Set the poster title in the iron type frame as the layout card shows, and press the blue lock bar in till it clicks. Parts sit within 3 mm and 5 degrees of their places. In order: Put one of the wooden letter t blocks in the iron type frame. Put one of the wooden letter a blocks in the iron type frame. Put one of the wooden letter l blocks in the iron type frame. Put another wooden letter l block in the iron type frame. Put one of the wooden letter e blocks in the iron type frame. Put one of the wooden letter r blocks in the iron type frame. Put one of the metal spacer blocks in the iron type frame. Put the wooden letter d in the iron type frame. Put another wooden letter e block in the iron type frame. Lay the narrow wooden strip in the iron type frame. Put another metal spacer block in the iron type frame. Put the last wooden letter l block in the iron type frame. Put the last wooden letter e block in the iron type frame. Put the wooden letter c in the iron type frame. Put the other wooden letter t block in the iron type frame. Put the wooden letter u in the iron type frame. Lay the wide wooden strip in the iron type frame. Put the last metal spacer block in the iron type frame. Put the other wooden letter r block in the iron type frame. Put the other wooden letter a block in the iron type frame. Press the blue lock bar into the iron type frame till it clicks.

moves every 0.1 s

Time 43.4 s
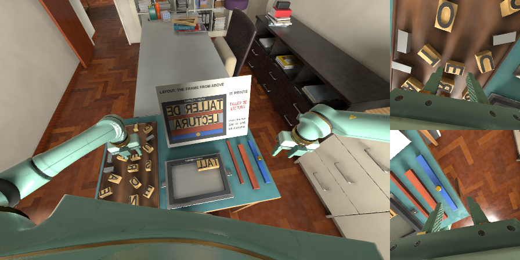C555 R585635315501600501599499488050e626542267 L430656322501600501595499532049e385589265

L499515500
L500509500
L501504500
L500501499500500500460
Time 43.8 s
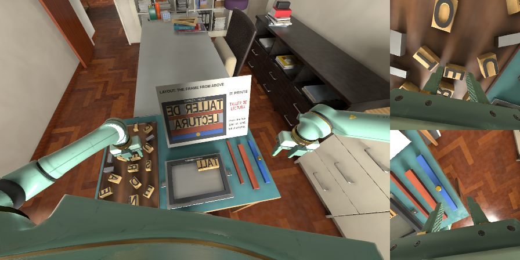C555 R585635315501600501599499488050e626542267 L430660323501600502595499532044e386591264

L500500499500500500460
L500499500500500500490
L500499500500500500490
L500499500500500500490
L500496500
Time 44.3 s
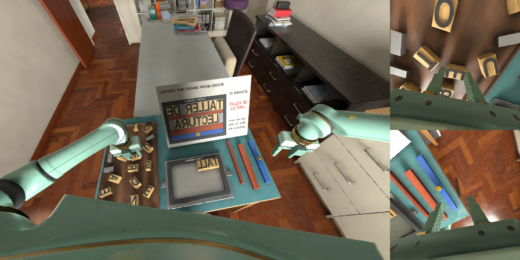C555 R585635315501600501599499488050e626542267 L430659322501600501595499532041e386591264

L500490499
L501482499
L504476499500503500500
L514478498500511500500
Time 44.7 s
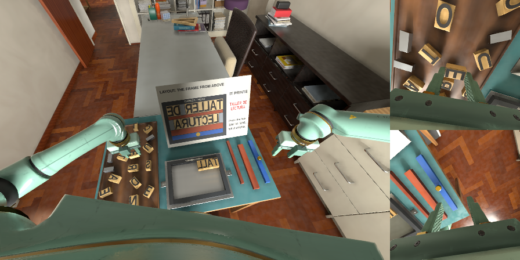C555 R585635315501600501599499488050e626542267 L432652322501600502596499529041e384588265

L528484495500520500500
L547491492500532500500
L560496489500542500500e532521518
L567498487500548500500e541523520
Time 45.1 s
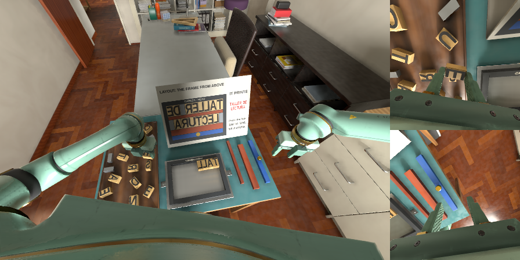C555 R585635315501600501599499488050e626542267 L452648318501600501598499479041e392592271

L568499487499549500500e545520522
L569499487500550500500e549517522
L569500487500549499500e551515521
L567501488500548499500e552511518
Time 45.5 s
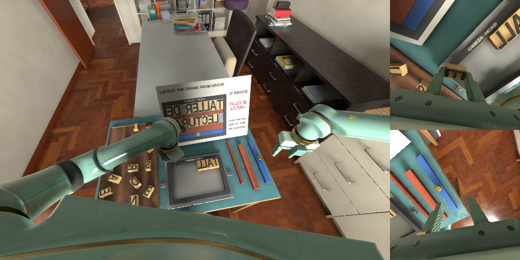C555 R585635315501600501599499488050e626542267 L481648311502600499559499420041e411600280

L562502488500544499500e550507515
L546504491500533499500e539504509
L530507494500522499500
L514507497500511499500
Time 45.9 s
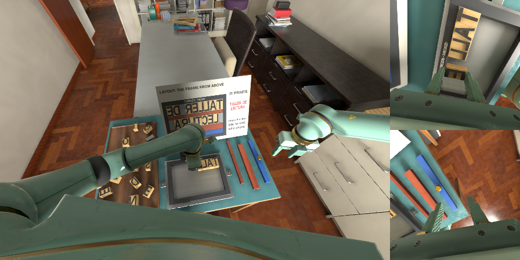C555 R585635315501600501599499488050e625542267 L498651307501600498519498402041e428602285

L504506499
hold
hold
hold
L500502500
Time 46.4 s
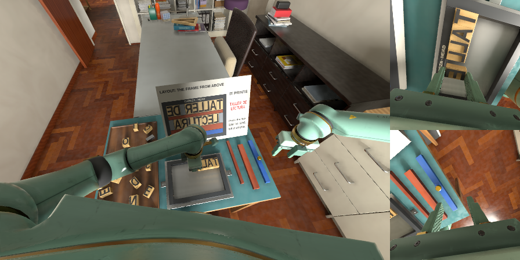C555 R585635315501600501599499488050e626542267 L498652307502600499519498402041e429603284

L500505500
L500510499
L500514499
L501513501
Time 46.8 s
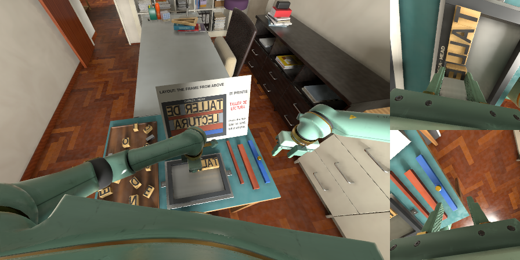C555 R585635315501600501599499488050e626542267 L498656307502600498519498402041e429603283

L502508502
L502504503501500500500
L502501502
hold
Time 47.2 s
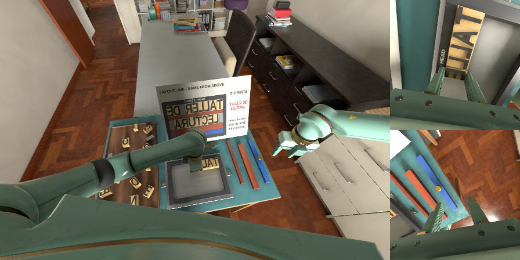C555 R585635315501600501599499488050e626542267 L499659308502600499519499402041e431604283

hold
hold
L500500500500500500515
L500500500500500500507
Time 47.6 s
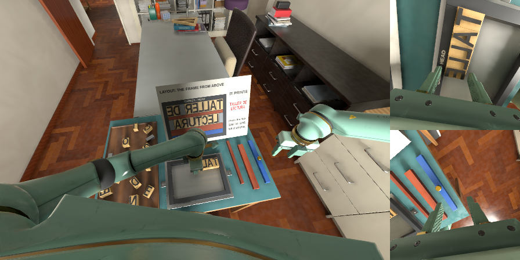C555 R585635315501600501599499488050e626542267 L499659308502600499519499402056e431604283

hold
hold
L499497499
L499493499
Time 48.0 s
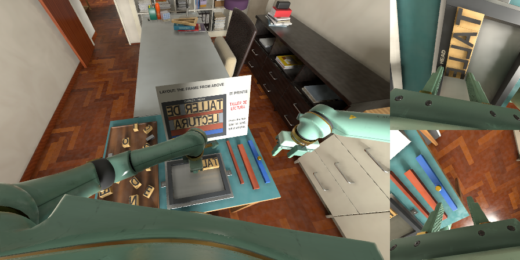C555 R585635315501600501599499488050e626542267 L499658308502600499519499402048e431604283

L496488500500503500500
L491483500500506500500
L477483500500515500500
L458489500500528500500
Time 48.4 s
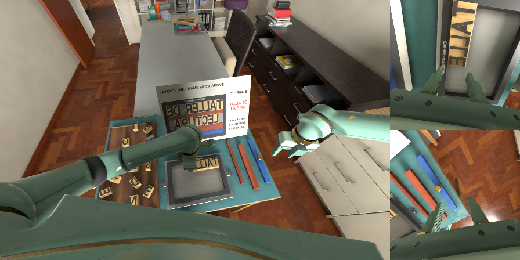C555 R585635315501600501599499488050e625542267 L492652308502600499503499400048e425602285

L441495500500539501500e445487493
L430498499499546501500e437482486
L425500498499549501505
L424500498500550500500
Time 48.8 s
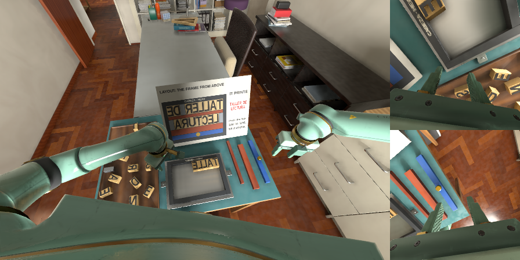C555 R585635315501600501599499488050e626542267 L462651307500600498441499419053e401594280

L425500498500550500500
L427500498500548501500
L436501498500542501500
L452501498499533500500
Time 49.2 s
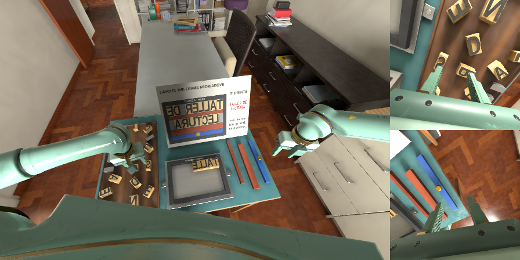C555 R585635315501600501599499488050e626542267 L433651307499600499404499471053e378578270

L470502499499521500500
L486502500500510500500
L495502499
L499501499500501500500
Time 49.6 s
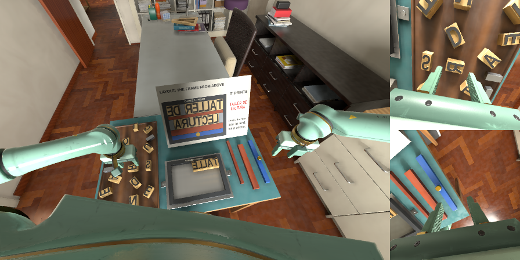C555 R585635315501600501599499488050e626542267 L427652307499600499401499484053e374573267

L500500500
hold
hold
L501501498
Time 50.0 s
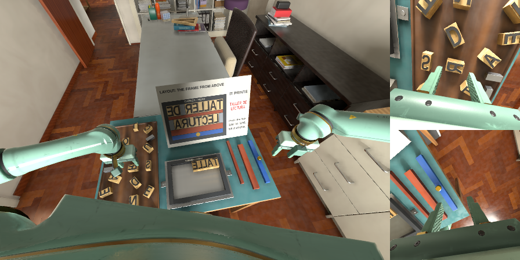C555 R585635315501600501599499488050e626542267 L427652308499600498401499485053e374573268

L501504497
L501510497
L500516499
L500516499
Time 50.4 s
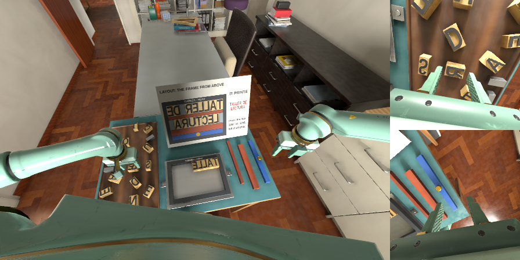C555 R585635315501600501599499488050e626542267 L427657307499600498401499485053e375575267

L500513499
hold
L500502500500500501460
L500500500500500500460
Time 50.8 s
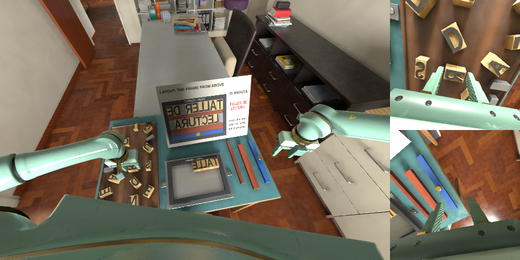C555 R585635315501600501599499488050e626542267 L427660307499600498401498485041e376577267

L500500500500500500460
L500499500501500500490
L500498500501500500490
L500495500500500500490
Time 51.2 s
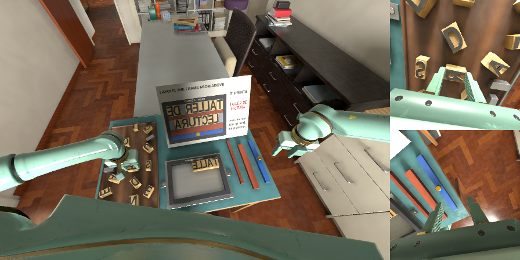C555 R585635315501600501599499488050e626542267 L427659307499600499401499485041e376576267

L500491500
L501482500500499500500
L504476500500497500500
L515478500500489500500
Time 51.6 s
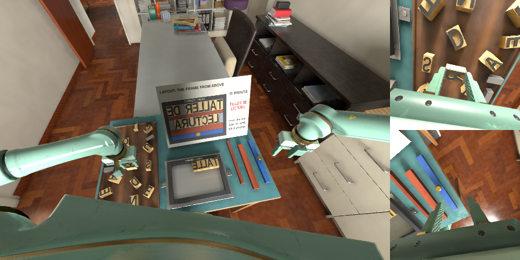C555 R585635315501600501599499488050e626542267 L429652307499600499402499481041e374574268

L527484500499480500500
L544492499499468500500
L557497499500458500500e537538519
L565500500500452500500e548542521
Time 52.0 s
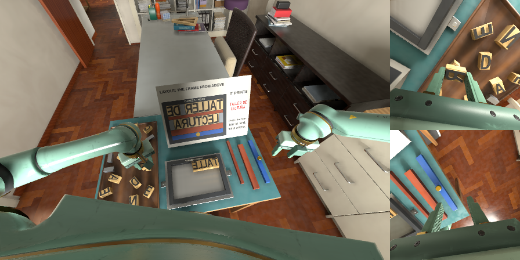C555 R585635315501600501599499488050e626542267 L449648306500600498423499437041e384583273

L568500500500450500500
L569499500500450500500
L568499499501451500500
L562500499501454500500
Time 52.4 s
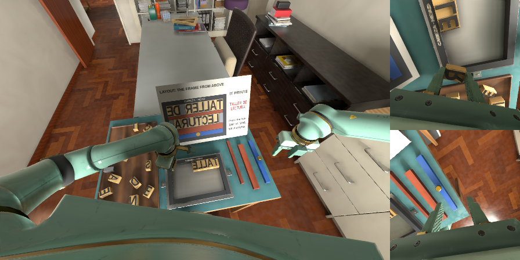C555 R585635315501600501599499488050e626542267 L478648306501600499483499402041e407596283

L553502499500460500500e551516507
L537505499500472499500
L520508499500484499500
L507507500
